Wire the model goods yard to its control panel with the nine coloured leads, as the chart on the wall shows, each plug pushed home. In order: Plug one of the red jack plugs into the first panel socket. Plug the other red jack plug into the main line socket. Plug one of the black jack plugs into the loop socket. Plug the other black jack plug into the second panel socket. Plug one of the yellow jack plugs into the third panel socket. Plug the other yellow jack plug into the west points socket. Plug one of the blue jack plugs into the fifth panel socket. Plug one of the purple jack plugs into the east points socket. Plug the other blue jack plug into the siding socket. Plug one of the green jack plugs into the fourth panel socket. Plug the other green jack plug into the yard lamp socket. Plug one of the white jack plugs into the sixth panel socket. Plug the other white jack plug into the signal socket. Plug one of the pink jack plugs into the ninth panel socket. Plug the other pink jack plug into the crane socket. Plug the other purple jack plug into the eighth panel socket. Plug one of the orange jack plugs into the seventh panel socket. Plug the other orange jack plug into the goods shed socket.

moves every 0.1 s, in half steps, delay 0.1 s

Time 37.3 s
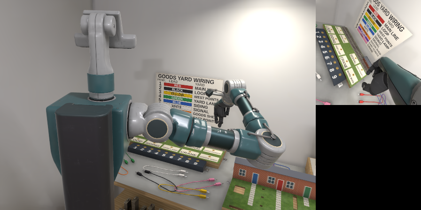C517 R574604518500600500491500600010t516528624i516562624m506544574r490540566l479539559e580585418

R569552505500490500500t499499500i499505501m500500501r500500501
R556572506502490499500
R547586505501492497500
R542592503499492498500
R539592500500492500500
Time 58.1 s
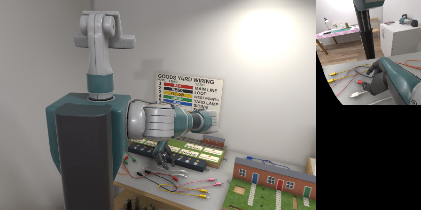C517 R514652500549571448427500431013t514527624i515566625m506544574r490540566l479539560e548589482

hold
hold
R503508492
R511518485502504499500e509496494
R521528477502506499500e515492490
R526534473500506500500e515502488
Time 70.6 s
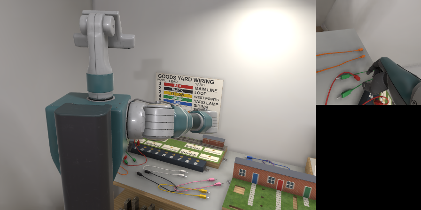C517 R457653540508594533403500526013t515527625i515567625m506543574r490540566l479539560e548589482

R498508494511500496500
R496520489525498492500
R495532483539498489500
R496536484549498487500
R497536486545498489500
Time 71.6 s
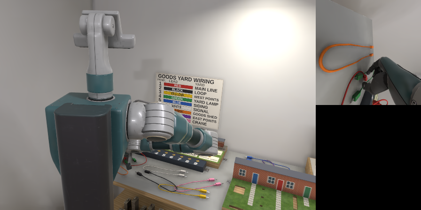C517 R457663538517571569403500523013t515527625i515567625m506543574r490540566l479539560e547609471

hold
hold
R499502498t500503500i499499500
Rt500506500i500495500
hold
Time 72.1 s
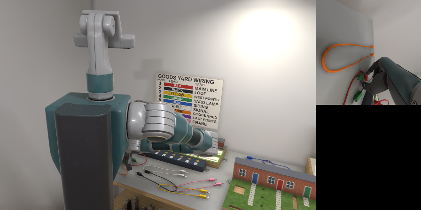C517 R457664538517571569403500523012t515528625i515567625m506543574r490540566l479539560e547609471

Rt500506500i501494500
R499502498t500505500i501493500
Rt500505500i501493500
R499502498t500505499i501492499
Rt500506500i501490499
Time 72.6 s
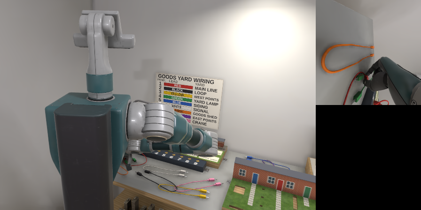C517 R457664538516571569403500523002t515536625i515562627m506543574r490540566l479539560e547609471

Rt500503499i501493498
Rt501512496i503484495m500500498r500500499l500500499
Rt502522492i504475491m500500497r500500497l500500497
Rt503525490i505472489m500500497l501500497
Rm500500497r500500497
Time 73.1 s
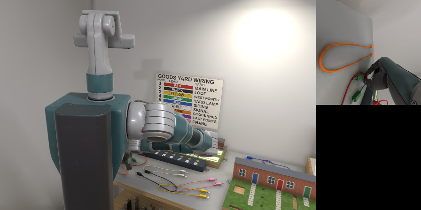C517 R457662539516570570403500523000t514539624i522559627m506543572r490540564l479539558e547609471

Ri498473488m500500497r500500497l501501497
Rt506523491m500500497
Rm500500497r500500497l500500498
Rm500500497r500501497l500500498
hold
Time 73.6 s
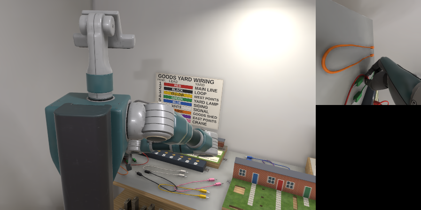C517 R457663537516571569403500523000t511538624i516559627m506544567r490540560l479539554e547609471

R500496500t506522492i504475490m500500497r500501498l500501498e502490506
R501486502500502500500t506521492i504476490r500501498
R505464507494506502500t506520493i503477491m500501498
R510440513486514503500m500501498r499501499l500501499
R520418524479522506500r499501499
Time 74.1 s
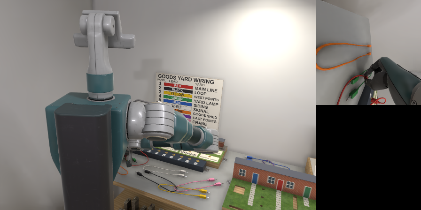C517 R458658539518573566404500526000t511539624i521557627m506544564r490542557l479540552e548606472

R530408533471530509500t506519494i497480492l500501499
R537408539467536515500t507518494r500501499
R538416541464538518500e507438523
R543438543465538520500
R547460544468538521500
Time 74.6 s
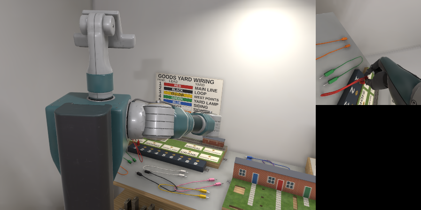C517 R468637548523590536416500554000t509539624i521557627m506545562r490543556l478542551e550591479

R550482545471540524500
R549492547472540528500
R551498549475538529500
R553498548478538530500
R554498545480538531500
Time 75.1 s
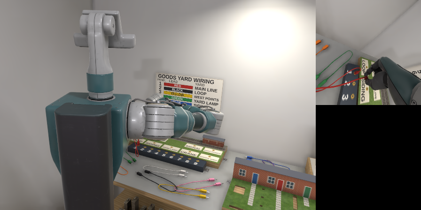C517 R481634559506600505440500580000t509539624i521557627m506545562r490543556l478542551e551587480

R555500543481538533500
R555500543483538534500t507517494
R558500544488538535500
R558500544491538536500
R557502542491540538500
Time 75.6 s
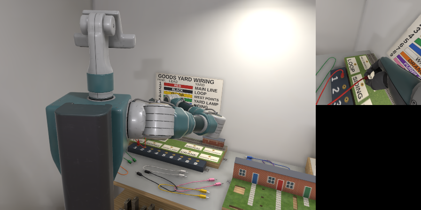C517 R495634571473596492472500596000t508539624i521557627m506545562r490543556l478542551e552590478

R555504541496540538500e502516493
R554508539498538537500e501516491
R551518538501536536500
R545534534503534535500
R534548525503530529500
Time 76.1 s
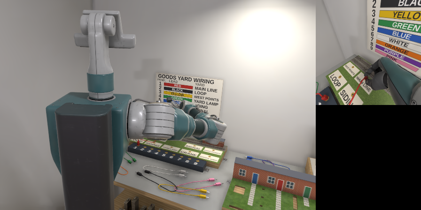C517 R509636583440580504507500600000t508539624i521557627m506545562r490543556l478542551e553595475

R525556514504522520500
R511546506504512511500
R503530501
R497512499
hold
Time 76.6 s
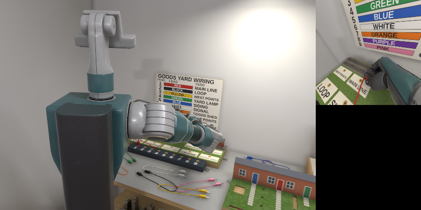C517 R514648587431571515520500598000t508539624i521556627m506545562r490543556l478542551e549603474

hold
hold
hold
hold
R497496497
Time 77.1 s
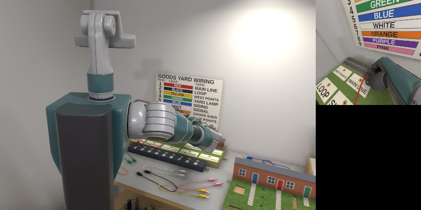C517 R514648587431571515520499598000t508539624i521556627m506545562r490543556l478542551e548604474

hold
R497496497
Rt507517494i499481492
hold
R499494496t507518493i499480491
R496486495
R493474494499500496500
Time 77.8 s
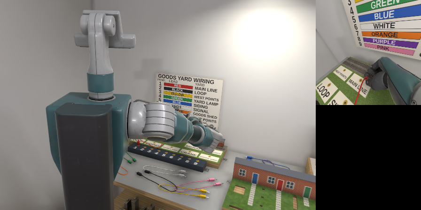C517 R514647587431571515520499598000t506539624i519556626m506545562r490543556l478542551e549603474

R488458485498496490500
R478444472496492480500
R463442454494490468500
R450452438493488460500
R441470426493484455500e526456494
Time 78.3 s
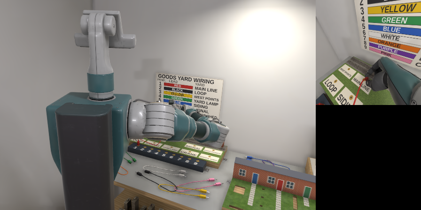C517 R510637581442581510516500599000t506537624i517555626m506545562r490543556l478542551e556596472

R437486417494484453500e516466498
R433496412496484452500t508521494i503480492e507478502
R430498409496482452500e497486510
R430496409496482452500e487488520
R430496409499484453500e479490528
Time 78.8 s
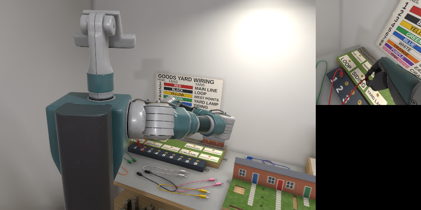C517 R495633559480598501502499600000t505538624i517555626m506545562r490543556l478542551e560588471

R432500409501484452500
R434504410503484452500
R437508415503484452500
R441522422504484451500
R449544430504482451500e428516548
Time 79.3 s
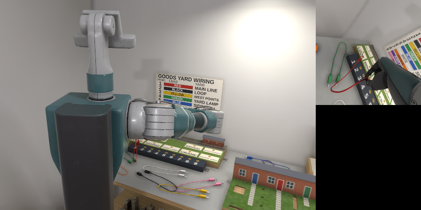C517 R480634536523597504487499599000t505538624i517555626m506545562r490543556l478542551e550587481

R454566438507484452500t508520493e422528542
R462582446510484453500e418540532
R469588454509486458500e423544522
R478580466508488467500
R484566476506492476500
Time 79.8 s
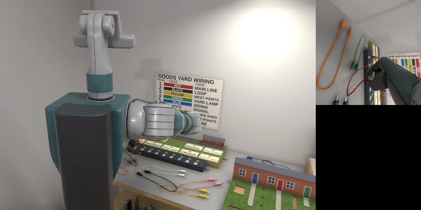C517 R471650521559579517473499596000t503538624i517555626m506545562r490543556l478542551e530595490

R490548487503496486500
R493532494
R497518497
R497510499
hold
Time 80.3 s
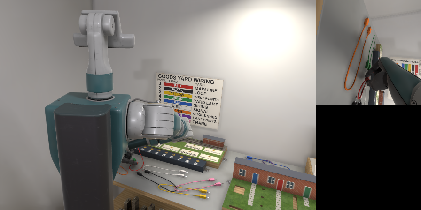C517 R469662518568570522469500595000t503539623i517554626m506545562r490543556l478542551e523602490

hold
hold
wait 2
R498500501
hold
hold
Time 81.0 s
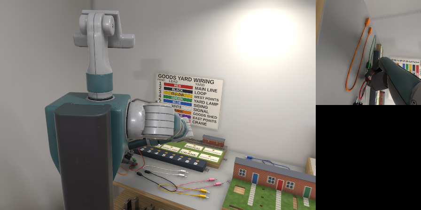C517 R469663519567571522469500595000t502539623i517554626m506545562r490543556l478542551e523602490

Rt510518495i503483493
Rt505508498i501492497
Rt500499500i498501500
Rt500496500i496503500
R499500498t501497501i499502500
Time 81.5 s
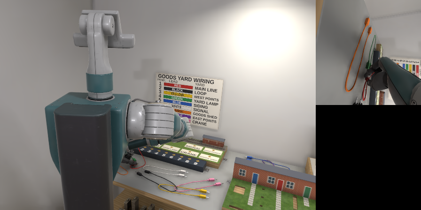C517 R469663519567571522469500595000t501539623i519554626m506545562r490543556l478542551e523602490

Rt501498500i499502500
Rt501496500i499504500
Rt507491500i498510499m500499505r500498504l500499504
Rt509491501i498510499r500499503l500499503
Rt509494501m500499508r500498507l501498506
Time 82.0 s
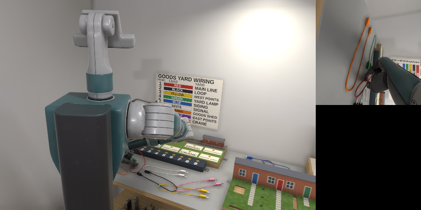C517 R469663519567571522469500595005t504532623i517560626m506544564r490542556l478541551e523602490

Rt506498501i499502500r500499504l500499503
Rt504500500m500501504l500500503
Rm500500502r500500502l500500502
R499492498499500503500m500500502r500500502
R499482496498500507500t501500500m500500502r500500502
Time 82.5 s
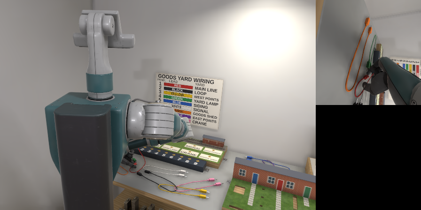C517 R469663519567571522469500595013t514527624i515567625m506544572r490540563l478540557e523602490

R499472498494500517500m500500502r500500502l501500501e533480498
R504468499490500530500r500500502e554474490
R507466502488500539500e571474478
R507470502486500542500e576478470
R505474502489500537500l500499501
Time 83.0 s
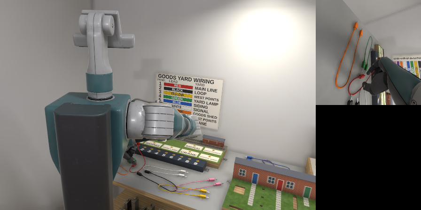C517 R469657519551584517469500595013t515527624i515566625m507543574r490540566l479540559e534597488

R503480501493500526500
R500488500495500515500
hold
hold
hold
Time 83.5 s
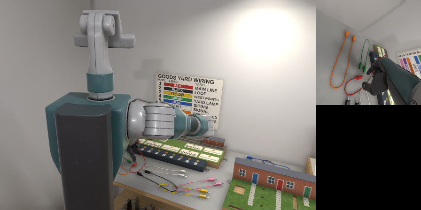C517 R470653519533594510469500595013t515527624i515566625m507543574r490540566l479539560e544595483

hold
hold
R499502496
hold
R499500498
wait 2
R497502499502490495500
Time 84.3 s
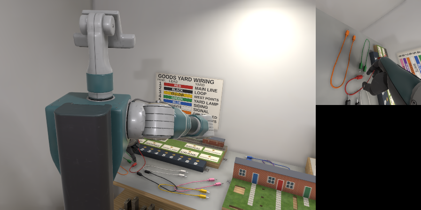C517 R470653519533594510469500595013t515527624i515566625m507543574r490540566l479539560e544595482

R497508497506480487500
R497514497510468481500
R495518498513458478500
R497520497514454475500e507486502
R499520496516452476500e509484501
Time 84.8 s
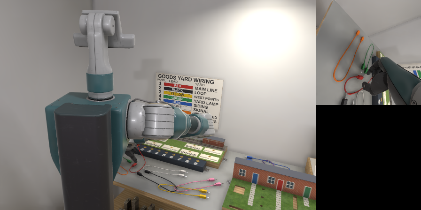C517 R470656520541587527445500584013t515527624i515566625m507543574r490540566l479539560e544594483

R499518498520452479500e513488495
R499520498521456481500e516492492
R501522497518464485500
R501524497513472490500
R499520498507484495500
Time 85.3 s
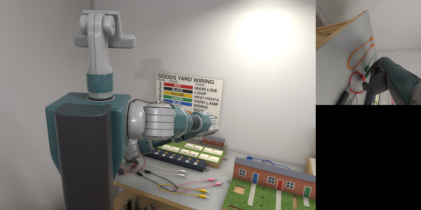C517 R470661521539572557417500556013t515527624i515566625m507543574r490540566l479539560e547591482

R499514498504494499500
hold
R499502498
hold
R497500499
Rt500502500i500498500
